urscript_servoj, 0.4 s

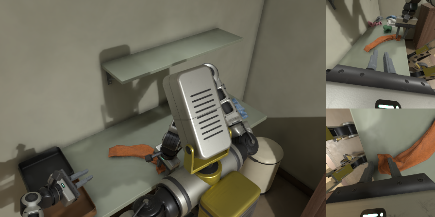R joints 130 9 -113 134 -83 59 29, 273 -19 24, 24 0 -97, 97 -1 24, 40. L joints 79 98 -82 112 164 -64 69, 353 275 141, 20 -94 -28, -91 -8 -40, 17. Torso joints 224. Base. Camera -303 468 917, 61 -52 -60, -65 -76 0
servoj([2.2690, 0.1489, -1.9798, 2.3344, -1.4449, 1.0273, 0.5005]) # right
rq_move(161) # right
servoj([1.3789, 1.7188, -1.4283, 1.9571, 2.8656, -1.1211, 1.2121]) # left
rq_move(214) # left
set_torso([0.224])
set_base([0.000, 0.000, 0.0000])

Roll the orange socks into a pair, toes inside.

servoj([2.2714, 0.1804, -1.9455, 2.3319, -1.3828, 1.0467, 0.4280]) # right
rq_move(140) # right
